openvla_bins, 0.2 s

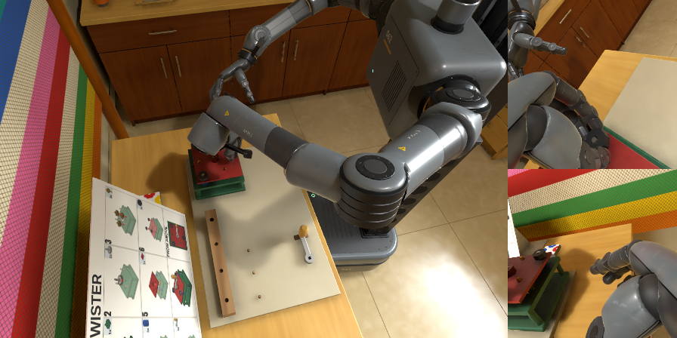R -66 -218 994, 11 99 7, -99 12 -7, 96, tips 17 -13 122, 29 106 123, 6 107 125, -18 107 121. L -61 -46 880, -2 55 83, -24 81 -54, 17, tips 18 -31 123, 25 -66 124, 6 -63 124, -14 -43 56. Base. Camera 827, 2 -55 -84

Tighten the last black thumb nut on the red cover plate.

128 128 128 128 128 128 255 128 128 128 128 128 128 128 128 128 128 128 128 128 128 128 128 140 146 7 128 128 128 128 128 128 128 128 128 128 128 128 128 128 128
